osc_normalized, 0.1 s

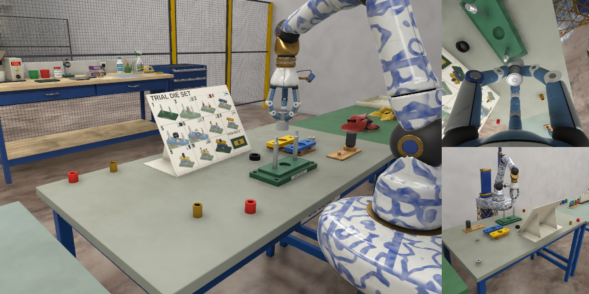R 457 -199 222, -1 0 -100, -36 93 1, 22, tips 0 -20 146, 17 9 145, -16 9 145. Base. Camera 17 772 442, 55 -78 -30, -82 -58 1

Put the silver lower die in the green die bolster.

[0.017, -0.115, -0.086, 0.000, 0.000, 0.000, 0.89, 0.000, 0.000, 0.000, 0.000, 0.000, 0.000, 0.000, 0.000, 0.000, 0.000, 0.000, 0.000]
